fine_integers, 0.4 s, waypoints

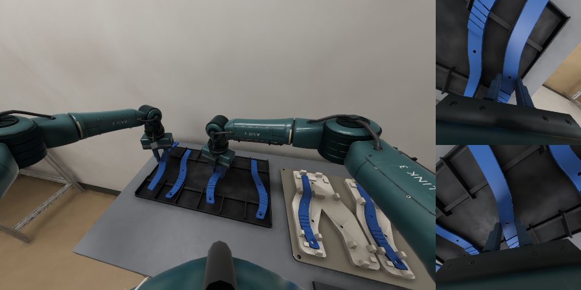R 498 4 923, 1 0 -100, -50 -87 0, 29. L 574 244 924, 0 1 -100, -8 100 1, 29. Base. Camera 116 1 1363, 79 1 -62, 1 -100 0
49811,384,92262,-30332,8078,-133,2907,57382,24403,92370,1330,-31364,-175,2896,0,0,0

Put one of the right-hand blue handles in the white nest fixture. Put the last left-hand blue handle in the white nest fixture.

48496,-5714,94137,-30281,8180,-90,1207,54988,19040,94312,-4948,-30946,-163,1196,-6,-21,-4
